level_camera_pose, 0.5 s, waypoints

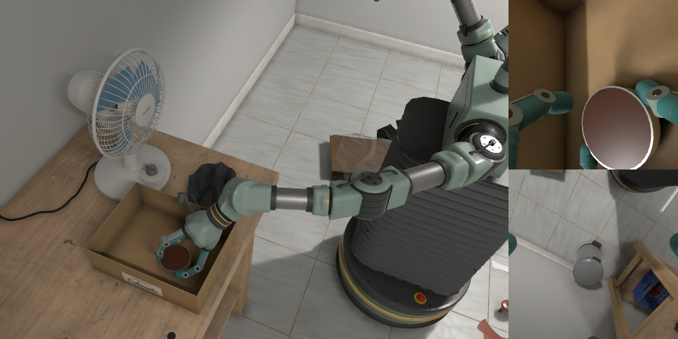R 343 585 1257, 0 100 0, -38 0 -93, 142, tips 0 -82 147, 71 41 147, -71 41 147. L -146 903 500, -71 64 -31, -5 39 92, 66, tips 0 51 147, 25 -14 144, -35 -26 146. Camera 939, 4 75 65, 100 -6 0
R586646564500600500462500407142t500500500i500500500m500500500 L464726375429564469495539592066t500500500i500500500m500500500

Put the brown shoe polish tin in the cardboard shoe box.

L464724375429564469495539592073t500504500i504498500m496498500
